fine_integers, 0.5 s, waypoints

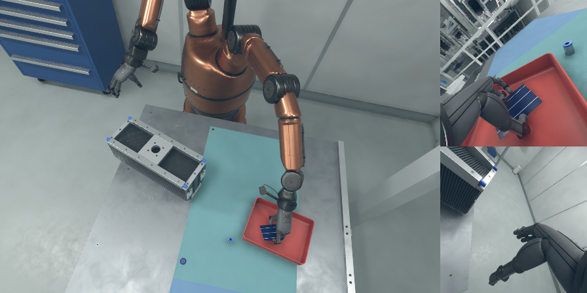R 507 81 152, 0 0 -100, 100 0 0, 81, tips 13 -10 103, 18 89 104, 3 90 105, -11 90 102. L 335 806 10, 25 2 -97, -50 -85 -14, 33, tips 13 -8 94, 13 -70 94, 5 -37 55, -8 -36 48. Camera 677 834 949, -35 -38 -86, -82 57 9
50740,8114,15201,-22220,-22207,-2,8060,1251,-1033,10330,1776,8898,10428,330,8962,10529,-1056,8989,10218,33490,80601,1015,-29238,8231,-3602,3274,1297,-818,9377,1329,-7020,9354,539,-3685,5461,-832,-3565,4764

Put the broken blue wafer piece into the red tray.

50754,8147,15181,-22221,-22209,2,8060,1251,-1032,10330,1776,8896,10428,329,8961,10529,-1056,8988,10219,33512,80573,2400,-29240,8262,-3593,4029,1280,-288,10116,1321,-7733,10221,539,-3685,5661,-832,-3465,4964
